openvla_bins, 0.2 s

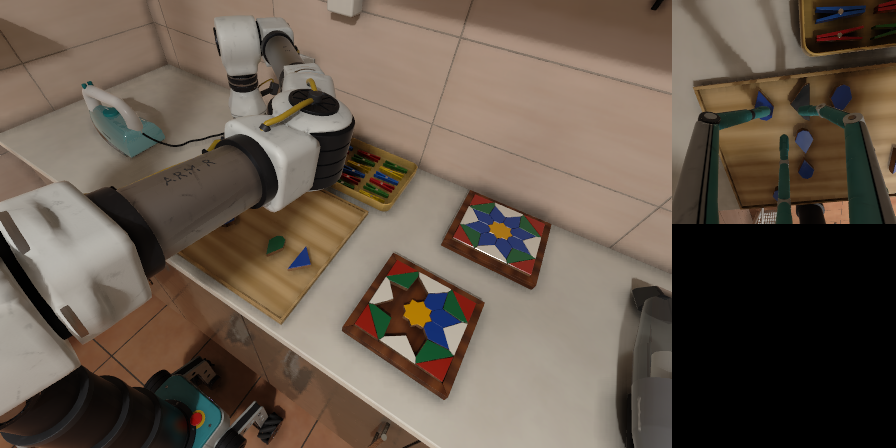R -203 -157 817, -5 65 76, 36 72 -59, 50, tips 0 -31 199, 27 15 200, -27 16 200. Base. Camera 598, 5 -64 -76

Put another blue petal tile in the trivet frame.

116 125 140 128 124 125 72 128 128 128 128 128 128 128 128 128 128 128 128
